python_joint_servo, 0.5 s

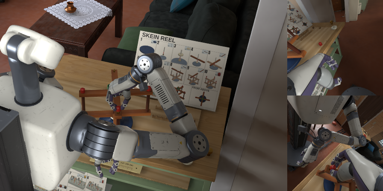R joints 55 42 -36 121 107 -100 -39, 374 -133 947, 0 0 -100, -39 92 0, 11, tips 15 34 124, 24 61 125, 7 60 125, -10 43 56, -22 42 51. L joints 68 3 -110 123 28 -71 104, 232 -155 731, -29 -19 -94, -81 57 13, 31, tips 15 -24 125, 24 -70 125, 6 -70 125, -10 -40 66, -21 -39 59. Torso joints 593. Base. Camera -631 -614 1928, 72 28 -64, 40 -92 6
right.servo_j([0.952, 0.735, -0.622, 2.108, 1.870, -1.738, -0.680])
right.gripper.move(0.011)
right.move_thumb(0.015, 0.034, 0.124)
right.move_index(0.024, 0.061, 0.125)
right.move_middle(0.007, 0.060, 0.125)
right.move_ring(-0.010, 0.043, 0.056)
right.move_little(-0.022, 0.042, 0.051)
left.servo_j([1.183, 0.050, -1.928, 2.152, 0.484, -1.247, 1.823])
left.gripper.move(0.031)
left.move_thumb(0.015, -0.024, 0.125)
left.move_index(0.024, -0.070, 0.125)
left.move_middle(0.006, -0.070, 0.125)
left.move_ring(-0.010, -0.040, 0.066)
left.move_little(-0.021, -0.039, 0.059)
torso.move(0.593)
base.move(0.000, 0.000, 0.000)

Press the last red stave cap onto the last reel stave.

right.servo_j([0.952, 0.734, -0.622, 2.106, 1.870, -1.738, -0.681])
right.gripper.move(0.000)
right.move_thumb(0.016, 0.045, 0.121)
right.move_index(0.023, 0.055, 0.123)
right.move_middle(0.006, 0.056, 0.123)
right.move_little(-0.021, 0.042, 0.051)
left.servo_j([0.921, -0.268, -1.773, 1.756, 0.360, -1.568, 1.679])
